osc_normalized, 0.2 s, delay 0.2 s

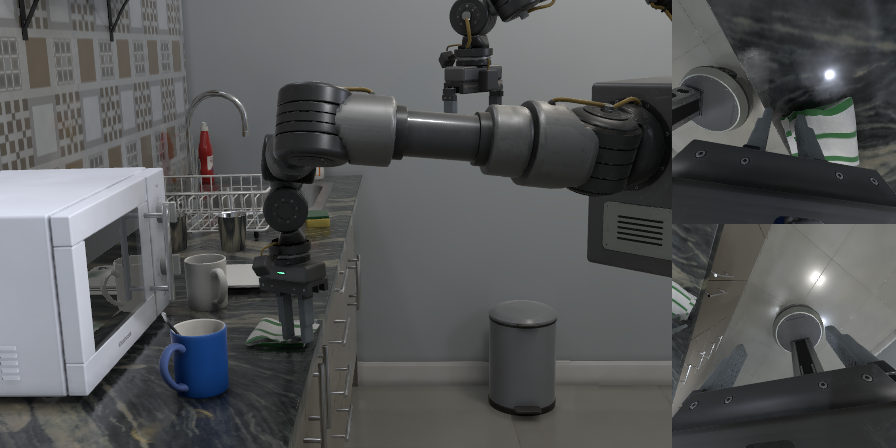R 454 53 321, 0 0 -100, 0 -100 0, 110. L 479 464 28, -7 -1 -100, 99 15 -7, 32. Camera -552 1252 482, 74 -63 -21, -65 -76 -3

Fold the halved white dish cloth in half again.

[0.000, 0.000, 0.000, 0.000, 0.000, 0.000, -1.00, -0.030, -0.011, -0.005, 0.000, 0.000, 0.000, 0.42]
